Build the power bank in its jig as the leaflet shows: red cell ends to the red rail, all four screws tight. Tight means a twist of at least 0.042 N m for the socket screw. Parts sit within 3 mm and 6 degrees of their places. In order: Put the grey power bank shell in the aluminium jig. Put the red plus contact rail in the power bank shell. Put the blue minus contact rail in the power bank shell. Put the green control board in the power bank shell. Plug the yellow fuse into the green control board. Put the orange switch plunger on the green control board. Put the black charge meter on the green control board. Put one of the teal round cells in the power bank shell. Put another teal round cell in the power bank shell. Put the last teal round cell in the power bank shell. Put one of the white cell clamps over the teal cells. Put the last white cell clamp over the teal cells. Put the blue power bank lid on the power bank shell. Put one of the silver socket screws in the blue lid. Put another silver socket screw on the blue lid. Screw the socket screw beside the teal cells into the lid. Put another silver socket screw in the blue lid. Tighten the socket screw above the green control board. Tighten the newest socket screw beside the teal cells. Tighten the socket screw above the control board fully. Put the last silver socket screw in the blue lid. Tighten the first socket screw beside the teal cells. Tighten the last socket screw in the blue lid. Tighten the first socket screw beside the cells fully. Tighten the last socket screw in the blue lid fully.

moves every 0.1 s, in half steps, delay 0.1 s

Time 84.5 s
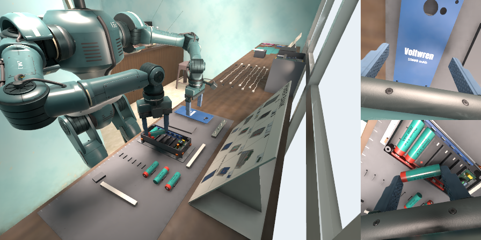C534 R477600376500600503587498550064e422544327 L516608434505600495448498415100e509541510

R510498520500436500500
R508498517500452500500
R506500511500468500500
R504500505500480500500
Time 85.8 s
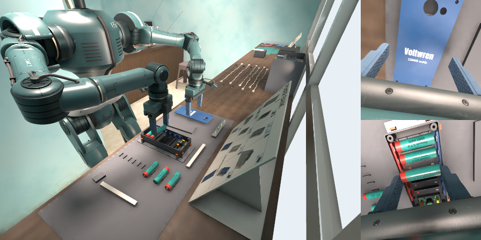C534 R480603381498600503552498585064e425544330 L516608434505600495448498415100e509541510

R501520502
R500512500
R500506500
hold
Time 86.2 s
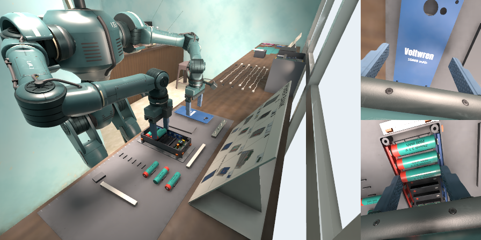C534 R480607381498600503552498585064e425546330 L516608434505600495448498415100e509541510

R500502500
hold
hold
R500500500501500502514
R500500500500500500505
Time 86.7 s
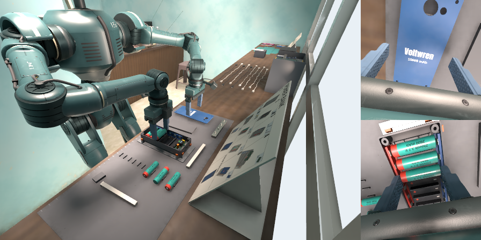C534 R480607381498600503552498585064e425546330 L516608434505600495448498415100e509541510

hold
hold
R500498500
R500488500
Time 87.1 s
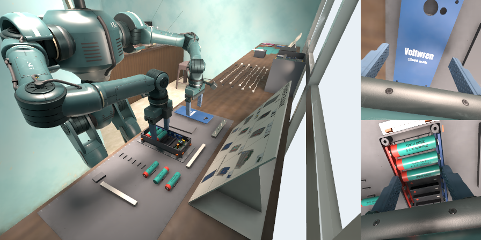C534 R480607381499600503552498585069e425546330 L516608434505600495448498415100e509541510

R499476496
R498480474
R494490449
R488498414
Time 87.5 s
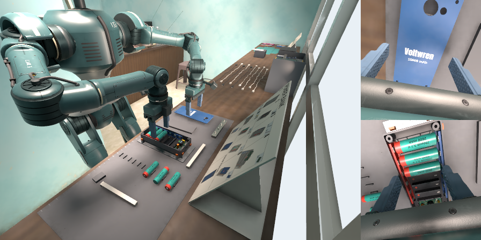C534 R480604378499600503552498585069e422544327 L516608434505600495448498415100e509541510

R483498388501500502507
R480500377
R481506386
R488520414
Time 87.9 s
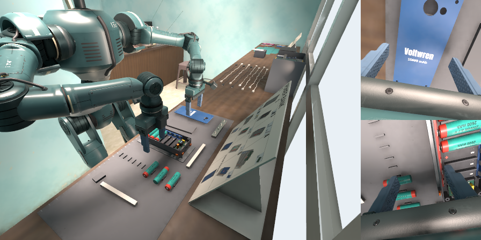C534 R476603355498600504552498585076e408541319 L516608434505600495448498415100e509541510

R493532445
R498532471
R502524489
R500512500
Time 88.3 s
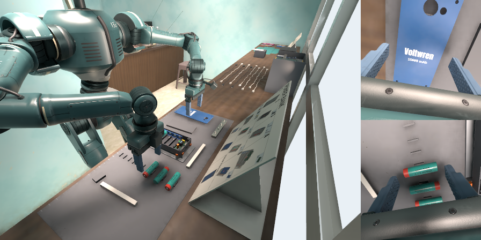C534 R475609344498600504552498585076e405543318 L516608434505600495448498415100e509541510

hold
R500500500
hold
R502502499
R503508500
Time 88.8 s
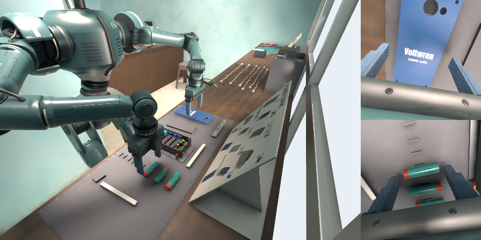C534 R475610344498600504552498585076e405544318 L516608434505600495448498415100e509541510

R504516499
R503518498
R502516499
R501512502
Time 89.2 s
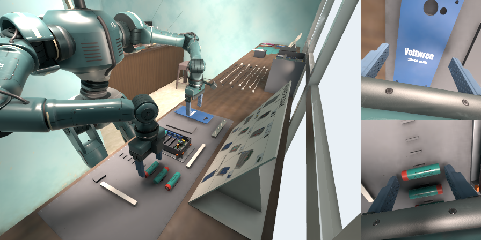C534 R476613344498600504552498585076e405545318 L516608434505600495448498415100e509541510

R501508502
hold
hold
R500500500500500500484
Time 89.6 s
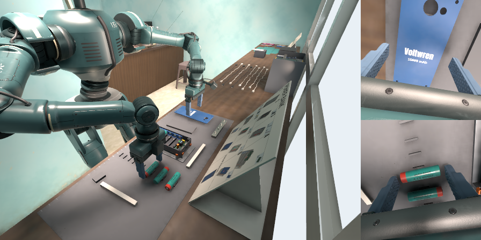C534 R476615344498600504552498585076e406545319 L516608434505600495448498415100e509541510

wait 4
R500500500500500500495
hold
hold
R500486500
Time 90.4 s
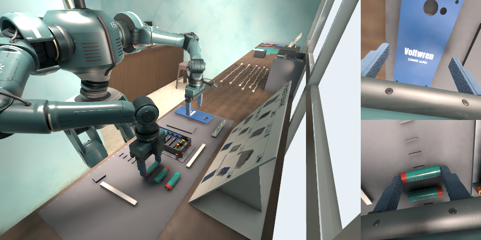C534 R476615344498600504552498585064e406545319 L516608434505600495448498415100e509541510

R501470502
R501446504
R503432510
R507444530
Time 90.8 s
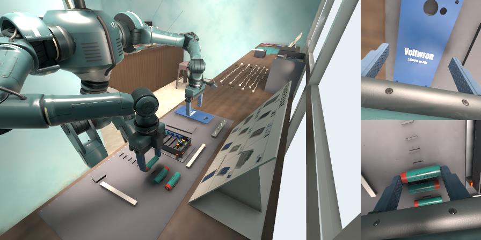C534 R476605345498600503552498585064e406542318 L516608434505600495448498415100e509541510

R517466555
R525486586
R529492608
R527498612
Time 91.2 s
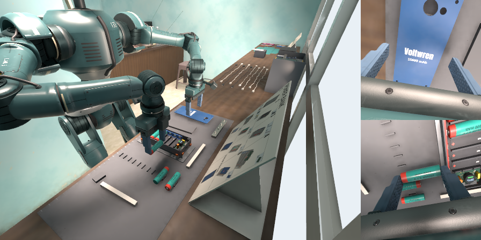C534 R480600361498600503552498585064e416541323 L516608434505600495448498415100e509541510

R525500599
R519500571
R513500543
R505500519
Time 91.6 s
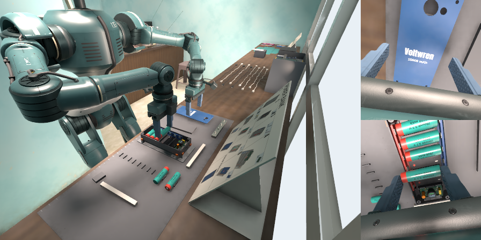C534 R485600377498600503552498585064e426542330 L516608434505600495448498415100e509541510

hold
R500500500
hold
hold
R500504500
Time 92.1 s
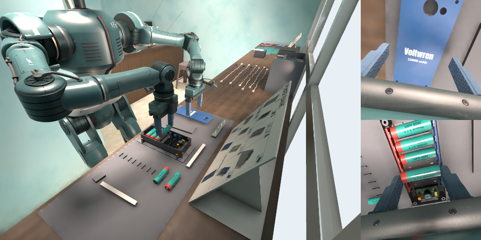C534 R485600378498600504552498585064e427542331 L516608434505600495448498415100e509541510

R502510499500498500500
R502520499
R500528500
R498526501
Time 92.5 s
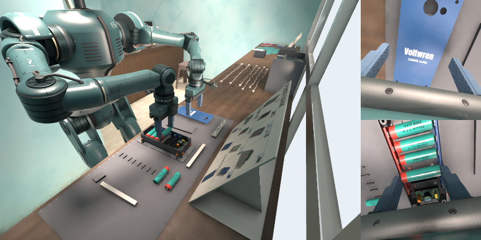C534 R485604378498600504552498586064e427544331 L516608434505600495448498415100e509541510

R500520500
R500512500
R500508500
hold
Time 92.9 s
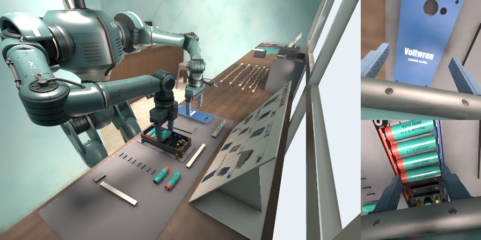C534 R485607378498600504552498586064e426545331 L516608434505600495448498415100e509541510

hold
R500500500500500500514
R500500500500500500505
hold
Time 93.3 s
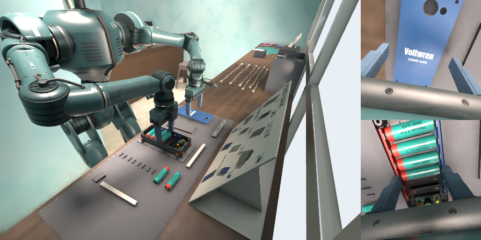C534 R485607378498600504552498586075e426545331 L516608434505600495448498415100e509541510

hold
hold
R499490498
R499480496
R500478483
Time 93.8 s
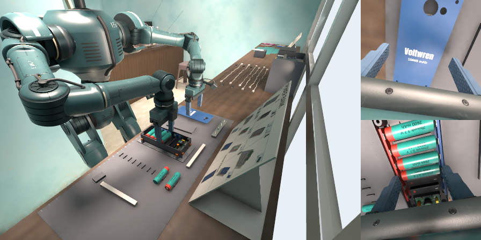C534 R485606378498600504552498586069e426545331 L516608434505600495448498415100e509541510

R499486466
R500494434
R502498410500500500507
R501500392
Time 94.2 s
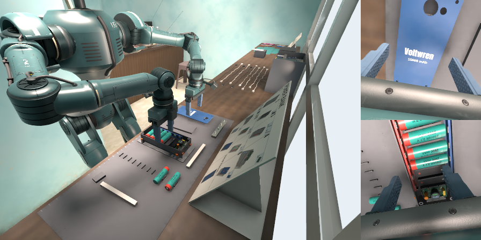C534 R485603368498600504552498586069e421543326 L516608434505600495448498415100e509541510

R499502386
R500506394
R502514410499500498500
R500526437
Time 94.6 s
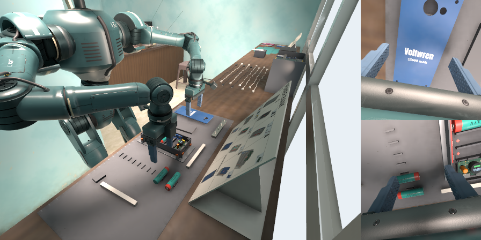C534 R485604346498600504552498586076e413542321 L516608434505600495448498415100e509541510

R499534463
R498530484
R498518494
R500508500
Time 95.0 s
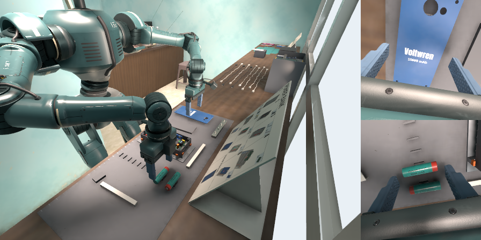C534 R485610339498600503552498586076e411544321 L516608434505600495448498415100e509541510

hold
hold
hold
R499508498500502500500
R499514498
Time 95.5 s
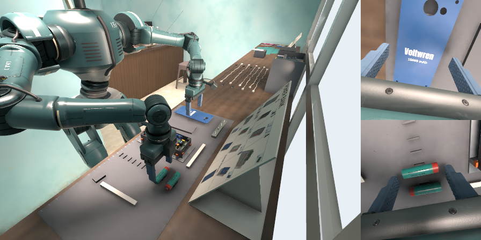C534 R485611339499600503552498586076e411544321 L516608434505600495448498415100e509541510

R499518498
R500514500
R500510500
R502506499
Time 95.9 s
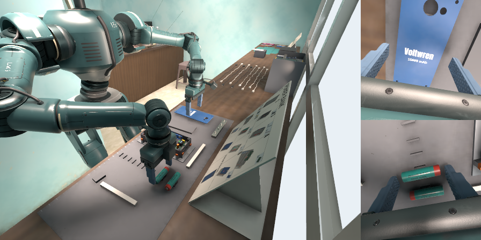C534 R485614338498600503552498585076e411545321 L516608434505600495448498415100e509541510

hold
R500502500
R500500500500500500484
R500500500
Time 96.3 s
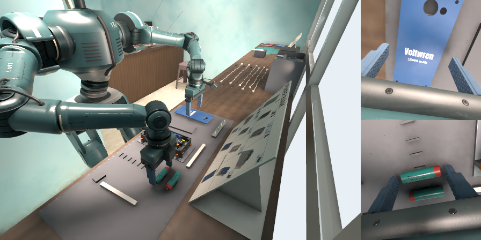C534 R485615338498600503552498585075e412546321 L516608434505600495448498415100e509541510

hold
hold
hold
hold
R500500500500500500495
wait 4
R501486502500502500500
R500468503500506500500
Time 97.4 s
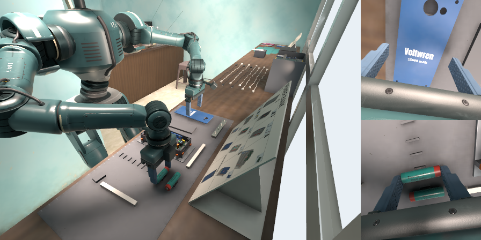C534 R485614338498600503552498585064e412545321 L516608434505600495448498415100e509541510

R500444507500516500500
R502432513500530500500
R505444519500546500500
R504466525500558500500e512484503
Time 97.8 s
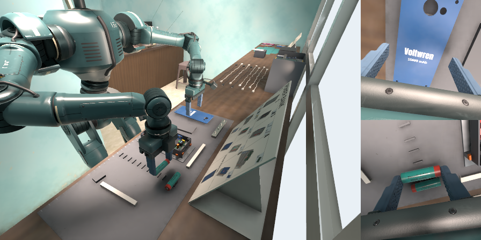C534 R485603340499600503566498576064e412541321 L516608434505600495448498415100e509541510

R503486530500574500500e511492504
R504496535500588500500
R503502540501596502500
R504502542502602499500
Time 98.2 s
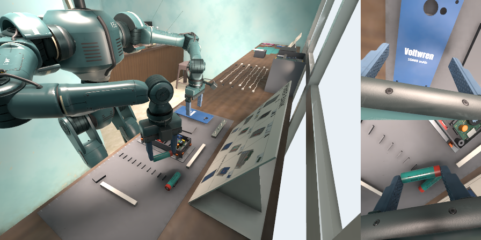C534 R484600347501600503596498529064e415541322 L516608434505600495448498415100e509541510

R504502542500606500500
R505502544500606500500
R505500544500606500500
R507500545500606500500
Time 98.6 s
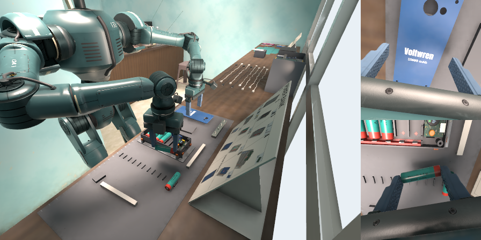C534 R484601356503600502589498455064e419543325 L516608434505600495448498415100e509541510

R508500544500606500500
R507500542500606500500
R504500542500606500500
R504498542500602500500
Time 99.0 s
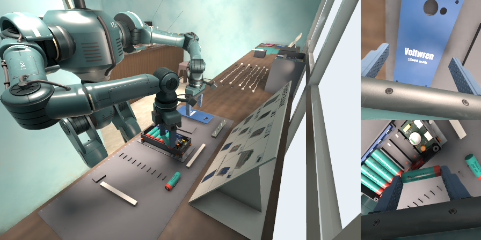C534 R485600367503600499533498406064e423546329 L516608434505600495448498415100e509541510

R505498539500594500500
R505500534500582500500
R505500526500566500500
R503500520500552500500
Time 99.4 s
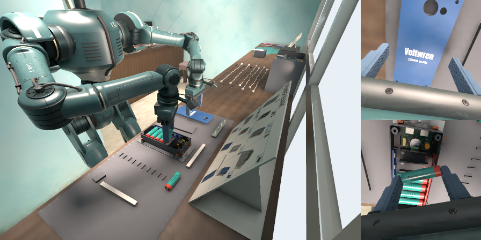C534 R486600376502600497470498405064e427549332 L516608434505600495448498415100e509541510

R501500512500534500500
R500500507500522500500
hold
hold
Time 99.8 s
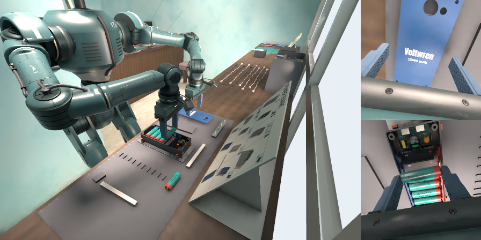C534 R487600378501600497448498414064e427549333 L516608434505600495448498415100e509541510

R500500500500500500500
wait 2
R499502498500502500500
R499506498
R497518500
R497528500
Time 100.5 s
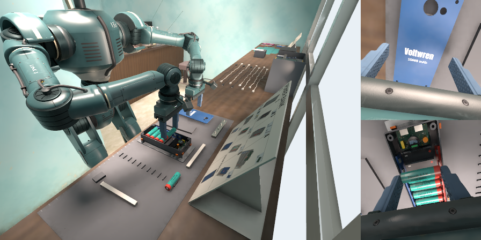C534 R487601378502600497447498415064e427550333 L516608434505600495448498415100e509541510

R497526500
R500518500
R502510499
R500508500
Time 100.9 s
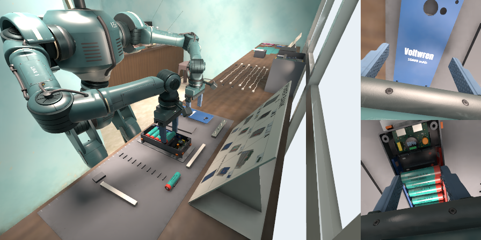C534 R487606378501600497447498415064e426552334 L516608434505600495448498415100e509541510

R500504500
hold
hold
R500498500500500500514
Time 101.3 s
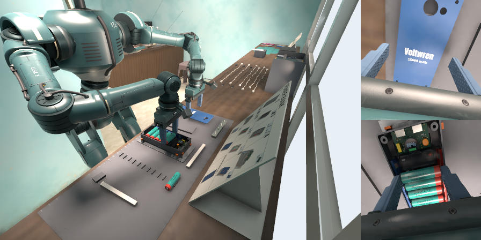C534 R487607378501600497447498415064e426552334 L516608434505600495448498415100e509541510

R500500500500500500505
hold
R500500500
R500494500
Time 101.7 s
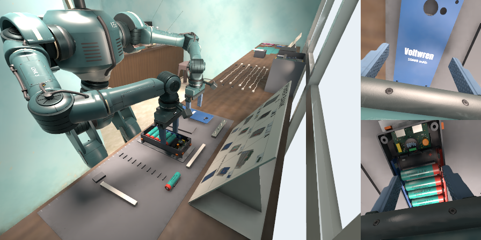C534 R487607378501600497447498415069e426552334 L516608434505600495448498415100e509541510

R500482497
R501478484
R503486465
R507496440
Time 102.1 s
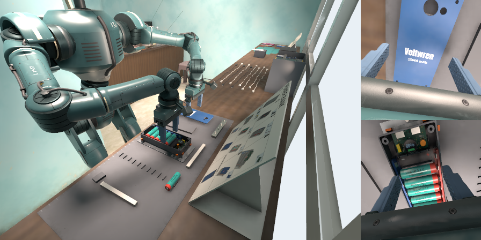C534 R487603375501600497448498415069e425551332 L516608434505600495448498415100e509541510

R510500414
R513500395500500500507
R513498385
R511502389
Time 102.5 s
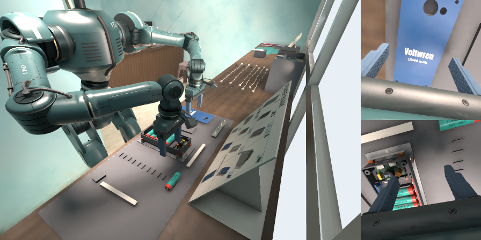C534 R489603354501600497448498415076e420548327 L516608434505600495448498415100e509541510

R511510399
R510522424
R507530452
R503530475
